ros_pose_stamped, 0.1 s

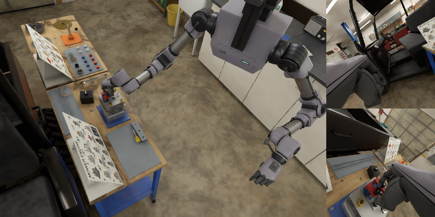R 427 -550 217, -1 0 -100, -5 -100 0, 11, tips 15 28 124, 22 64 125, 5 43 69, -11 41 61, -27 38 56. L 436 359 280, 32 -14 -94, -94 9 -34, 0, tips 21 -44 80, 20 -47 125, 5 -44 74, -11 -40 66, -27 -37 60. Base. Camera 1036 167 1256, -55 -30 -78, -57 81 9
right_pose: {position: {x: 0.4274, y: -0.5497, z: 0.2166}, orientation: {x: 1.000, y: -0.023, z: -0.005, w: 0.001}}
right_gripper: {position: 0.0106}
right_thumb: {thumb_x: 0.0150, thumb_y: 0.0283, thumb_z: 0.1239}
right_index: {index_x: 0.0220, index_y: 0.0644, index_z: 0.1251}
right_middle: {middle_x: 0.0050, middle_y: 0.0433, middle_z: 0.0687}
right_ring: {ring_x: -0.0115, ring_y: 0.0408, ring_z: 0.0609}
right_little: {little_x: -0.0272, little_y: 0.0380, little_z: 0.0556}
left_pose: {position: {x: 0.4355, y: 0.3588, z: 0.2798}, orientation: {x: -0.653, y: 0.736, z: -0.163, w: 0.075}}
left_gripper: {position: 0.0000}
left_thumb: {thumb_x: 0.0211, thumb_y: -0.0443, thumb_z: 0.0803}
left_index: {index_x: 0.0204, index_y: -0.0474, index_z: 0.1246}
left_middle: {middle_x: 0.0050, middle_y: -0.0435, middle_z: 0.0741}
left_ring: {ring_x: -0.0113, ring_y: -0.0402, ring_z: 0.0661}
left_little: {little_x: -0.0269, little_y: -0.0372, little_z: 0.0599}
base: {forward: 0.0000, left: 0.0000, turn_left: 0.000}

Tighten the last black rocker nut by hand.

right_pose: {position: {x: 0.4274, y: -0.5497, z: 0.2167}, orientation: {x: 1.000, y: -0.009, z: -0.005, w: 0.001}}
right_gripper: {position: 0.0114}
right_thumb: {thumb_x: 0.0152, thumb_y: 0.0274, thumb_z: 0.1239}
right_index: {index_x: 0.0226, index_y: 0.0650, index_z: 0.1251}
right_middle: {middle_x: 0.0050, middle_y: 0.0436, middle_z: 0.0736}
right_ring: {ring_x: -0.0115, ring_y: 0.0404, ring_z: 0.0648}
right_little: {little_x: -0.0273, little_y: 0.0375, little_z: 0.0583}
left_thumb: {thumb_x: 0.0211, thumb_y: -0.0448, thumb_z: 0.0807}
left_index: {index_x: 0.0205, index_y: -0.0473, index_z: 0.1250}
left_middle: {middle_x: 0.0050, middle_y: -0.0435, middle_z: 0.0740}
left_ring: {ring_x: -0.0113, ring_y: -0.0402, ring_z: 0.0660}
left_little: {little_x: -0.0270, little_y: -0.0372, little_z: 0.0598}
base: {forward: 0.0002, left: -0.0001, turn_left: 0.000}
